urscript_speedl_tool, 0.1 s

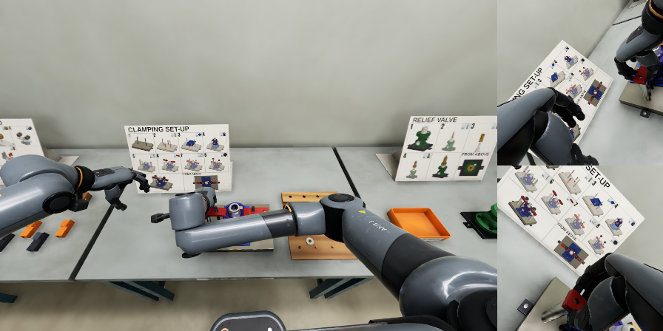R -144 559 313, 6 100 1, -3 -1 100, 22, tips 17 27 124, 25 66 124, 6 66 125, -14 43 56. L -346 466 308, 0 100 0, -47 0 -88, 57, tips 17 -10 124, 27 -84 125, 6 -84 125, -13 -40 67. Base. Head -4 47. Camera 688, 0 73 68, 100 0 0

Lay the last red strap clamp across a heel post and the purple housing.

speedl(in_tool([-0.001, 0.005, 0.005, 0.00, 0.00, 0.00]), a=5) # right
rq_move(236) # right
set_thumb([0.000, 0.000, 0.000]) # right
set_index([0.000, 0.000, 0.000]) # right
set_middle([0.000, 0.000, 0.000]) # right
set_ring([0.000, 0.000, 0.000]) # right
speedl(in_tool([0.000, 0.000, 0.000, 0.00, 0.00, 0.00]), a=5) # left
rq_move(103) # left
set_thumb([0.000, 0.000, 0.000]) # left
set_index([0.000, 0.000, 0.000]) # left
set_middle([0.000, 0.000, 0.000]) # left
set_ring([0.000, 0.000, 0.000]) # left
set_base([0.000, 0.000, 0.00])
set_head([0.00, 0.00])
